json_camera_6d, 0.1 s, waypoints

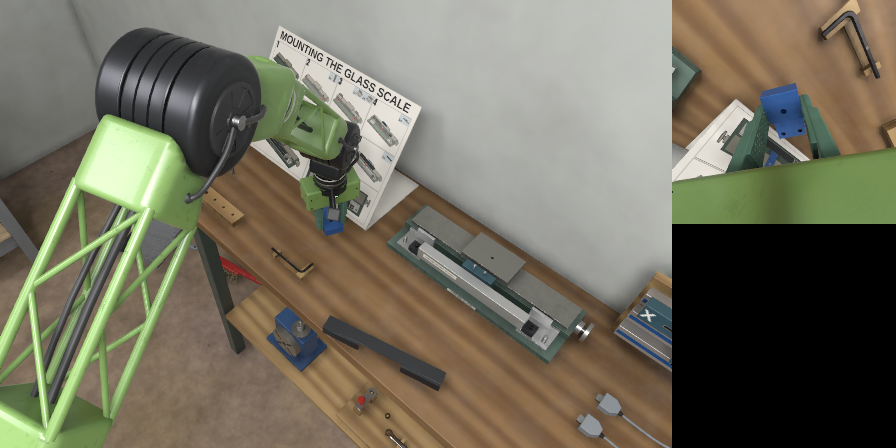R -11 -1 1172, 0 62 79, -94 27 -21, 39. Base. Camera 1851, 0 -62 -78
{"arm": {"position": [-0.011, -0.001, 1.172], "rotation": [0.341, 0.738, -0.582, -0.940, 0.268, -0.210], "gripper": 0.039}, "base": [0.000, 0.000, 0.000]}

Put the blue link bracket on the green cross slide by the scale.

{"arm": {"position": [-0.011, -0.005, 1.169], "rotation": [0.332, 0.740, -0.585, -0.943, 0.260, -0.206], "gripper": 0.030}, "base": [0.000, 0.000, -0.001]}
